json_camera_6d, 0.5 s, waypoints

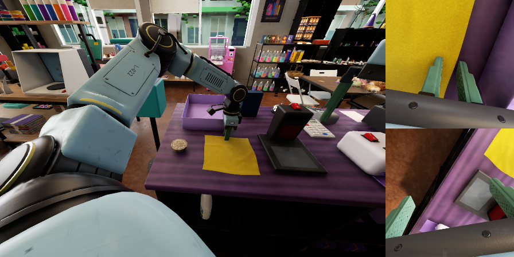R 297 0 220, 0 81 59, -65 -45 62, 110. L 154 33 613, 0 81 59, 11 -58 81, 21. Camera 399, 0 -81 -58
{"right": {"position": [0.297, 0.000, 0.220], "rotation": [-0.762, 0.379, -0.525, -0.648, -0.446, 0.618], "gripper": 0.110}, "left": {"position": [0.154, 0.033, 0.613], "rotation": [-0.994, -0.064, 0.090, 0.111, -0.582, 0.806], "gripper": 0.021}}

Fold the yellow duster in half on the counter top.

{"right": {"position": [0.298, 0.000, 0.221], "rotation": [-0.762, 0.378, -0.526, -0.648, -0.446, 0.618], "gripper": 0.110}, "left": {"position": [0.153, 0.038, 0.611], "rotation": [-0.994, -0.064, 0.091, 0.111, -0.581, 0.806], "gripper": 0.013}}
